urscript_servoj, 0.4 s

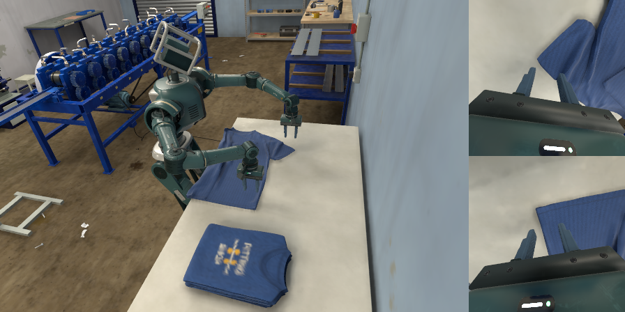R joints 85 58 -93 97 -93 83 -51, 473 -312 908, -1 0 -100, -100 0 1, 45. L joints 87 24 -96 62 -89 82 -52, 588 166 905, 1 -1 -100, -100 0 -1, 44. Torso joints 396. Base. Camera 737 -1296 1817, -26 77 -58, 96 27 -7
servoj([1.4801, 1.0168, -1.6207, 1.6868, -1.6317, 1.4568, -0.8923]) # right
rq_move(152) # right
servoj([1.5154, 0.4185, -1.6706, 1.0887, -1.5585, 1.4276, -0.9014]) # left
rq_move(153) # left
set_torso([0.396])
set_base([0.000, 0.000, 0.0000])

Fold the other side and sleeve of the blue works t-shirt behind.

servoj([1.4492, 1.0153, -1.6303, 1.6818, -1.6520, 1.4227, -0.8923]) # right
servoj([1.4907, 0.4168, -1.6774, 1.0832, -1.5701, 1.4020, -0.9028]) # left
set_base([0.000, 0.000, -0.0001])
